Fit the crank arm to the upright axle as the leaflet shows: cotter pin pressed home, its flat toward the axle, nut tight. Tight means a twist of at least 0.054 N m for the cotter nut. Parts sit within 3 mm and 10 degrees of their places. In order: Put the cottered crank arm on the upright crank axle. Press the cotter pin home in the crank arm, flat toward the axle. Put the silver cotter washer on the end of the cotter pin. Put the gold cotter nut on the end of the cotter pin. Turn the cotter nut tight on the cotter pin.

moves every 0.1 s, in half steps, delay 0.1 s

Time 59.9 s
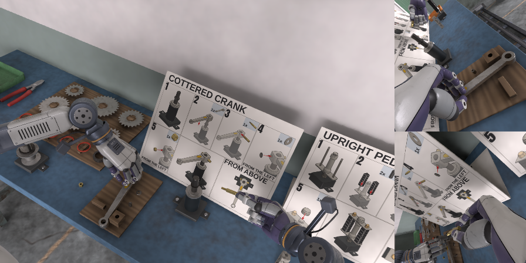C544 R546658358411499546535564568000t517538624i516557625m507545562r490543556l478542550e588638237 L466685384503600502410502544004t517457619i521441623m504435623r488433621l472434609e372649363

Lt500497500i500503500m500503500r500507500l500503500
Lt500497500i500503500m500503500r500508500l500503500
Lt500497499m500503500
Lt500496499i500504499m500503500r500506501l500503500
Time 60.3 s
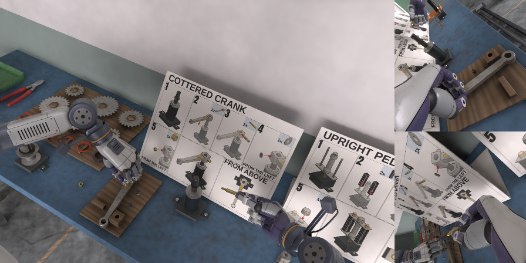C544 R546658358411499546535564568000t516538624i516557625m507545562r490543556l478542550e588638237 L466685384503600502410502544000t516455620i521443623m504439623r487437621l472438609e372649363

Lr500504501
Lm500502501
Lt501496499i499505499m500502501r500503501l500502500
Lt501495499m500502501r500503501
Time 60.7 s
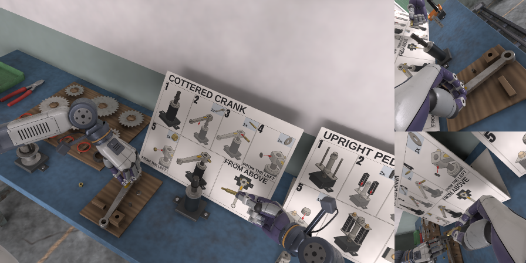C544 R546658358411499546535564568000t516538624i516557625m507545562r490543556l478542550e588638237 L466685384503600503410502544000t516454620i521444623m504443623r487441620l472441609e372649363

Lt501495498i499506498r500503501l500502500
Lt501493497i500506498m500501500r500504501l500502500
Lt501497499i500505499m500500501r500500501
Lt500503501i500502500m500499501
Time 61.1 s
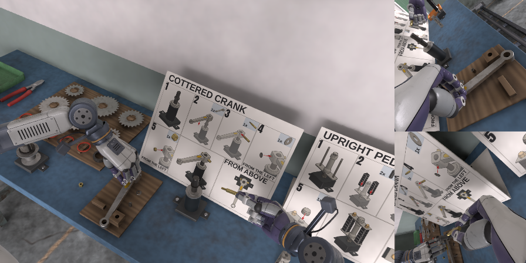C544 R546658358411499546535564568000t516538624i516557625m507545562r490543556l478542550e588638237 L466685384503600503410501544000t516454620i521445623m504445623r487444620l472443609e372649363

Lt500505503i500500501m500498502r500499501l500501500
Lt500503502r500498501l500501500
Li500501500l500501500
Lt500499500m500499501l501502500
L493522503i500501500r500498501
